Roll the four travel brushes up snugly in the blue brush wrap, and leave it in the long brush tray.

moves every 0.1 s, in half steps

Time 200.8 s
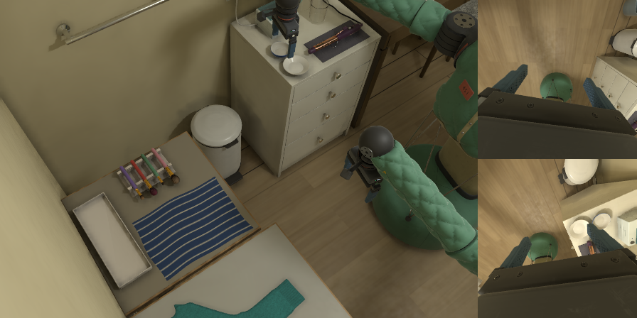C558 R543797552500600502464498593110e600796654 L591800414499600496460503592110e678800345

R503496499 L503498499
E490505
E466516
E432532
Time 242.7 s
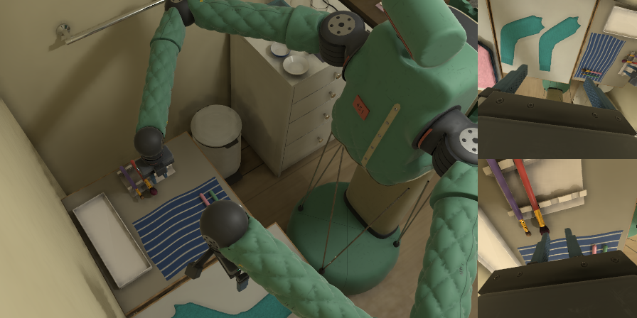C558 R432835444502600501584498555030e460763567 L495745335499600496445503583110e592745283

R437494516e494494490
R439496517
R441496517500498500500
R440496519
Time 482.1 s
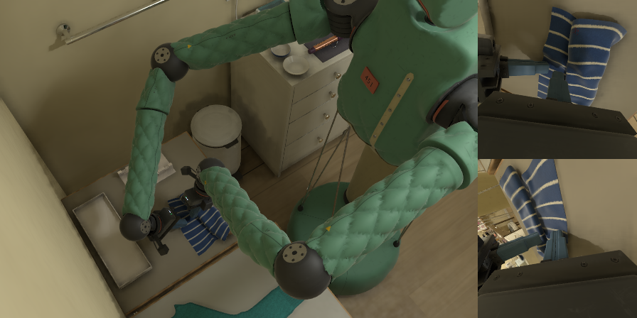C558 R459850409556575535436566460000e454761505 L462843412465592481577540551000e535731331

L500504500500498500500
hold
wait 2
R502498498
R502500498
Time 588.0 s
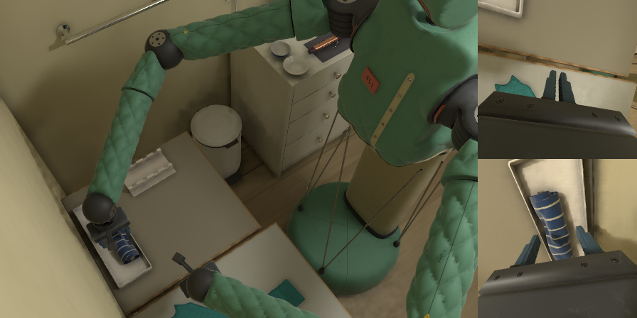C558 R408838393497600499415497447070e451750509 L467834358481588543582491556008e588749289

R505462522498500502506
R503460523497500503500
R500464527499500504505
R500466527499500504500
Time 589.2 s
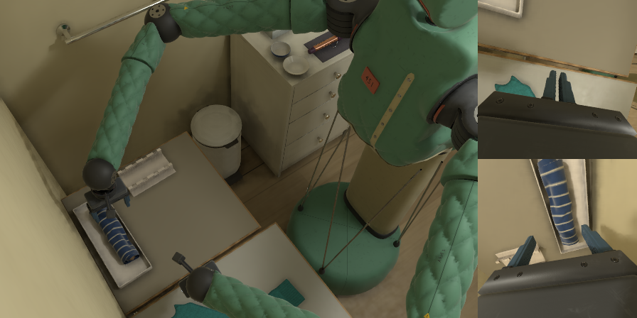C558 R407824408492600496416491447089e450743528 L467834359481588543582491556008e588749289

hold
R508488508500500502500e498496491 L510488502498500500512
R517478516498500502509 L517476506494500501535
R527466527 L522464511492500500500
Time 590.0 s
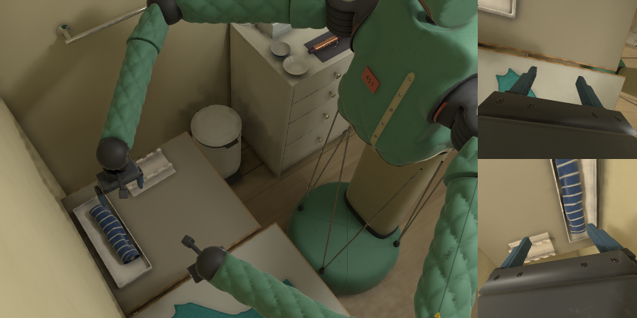C558 R416814419489599494416488447109e452738541 L474822362482593533582496556077e590740286

R535464535 L528452511490500498510
R539468536498500502500 L530454513490500498500
R539466536 L530452513492502498509
R540468540 L532456513492502498500
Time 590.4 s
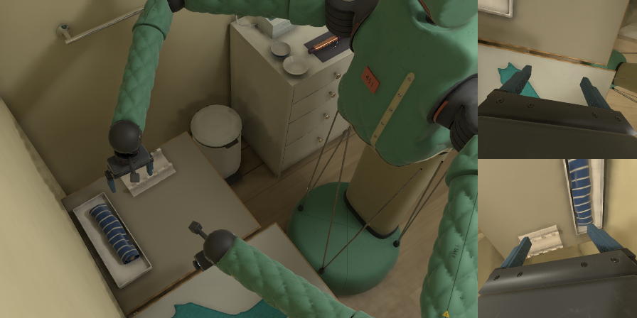C558 R424807427488599493416486448109e454735552 L480812365483595527583499556096e591733284

R541470538500500502500 L531456515492500498509
R541472538e509488531 L531454515490500498500e489470502
R539472538500500502500e509486531 L530454513490500498505e489468502
R532476530 L526464512493500496500e491480502
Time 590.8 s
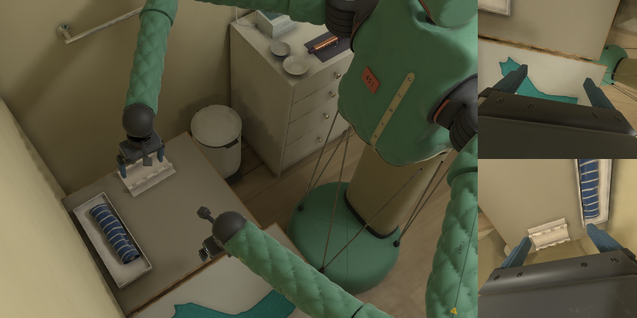C558 R431802434486599492416484448109e458731562 L486804368484597520583502556110e591725284

R526484522500500500500 L519476508e491490504
R514492511 L511486505498502500500
R507498504500500500500
L502496498500500500500
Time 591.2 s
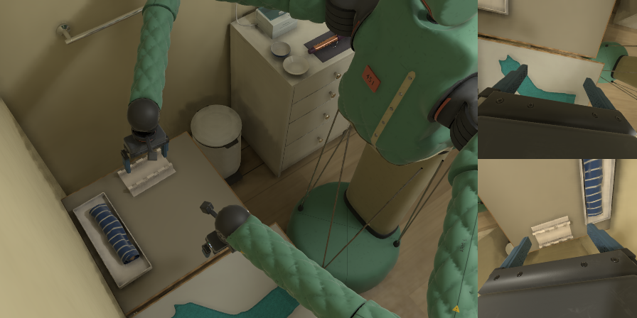C558 R434800437486599492416484448109e459730565 L488801370485597518583502556110e591723283

R502496498
hold
hold
hold
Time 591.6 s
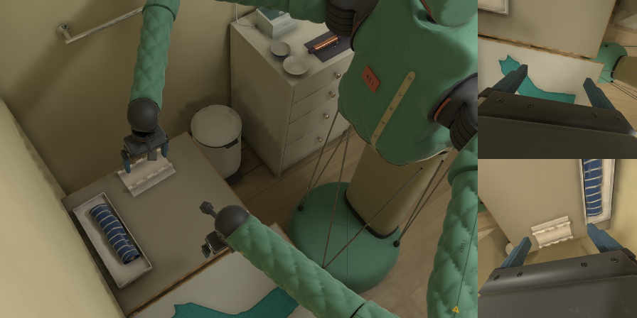C558 R434800437486599492416484448109e459730566 L488801370485597518583502556110e591723283

hold
hold
hold
hold
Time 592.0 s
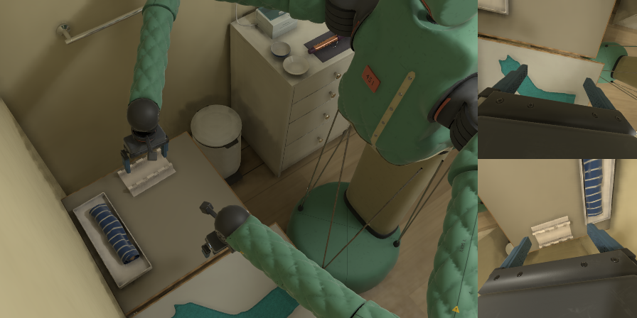C558 R434800437486599492416484448109e459730566 L488801369485597518583502556110e591723283

hold
hold
hold
hold
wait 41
done
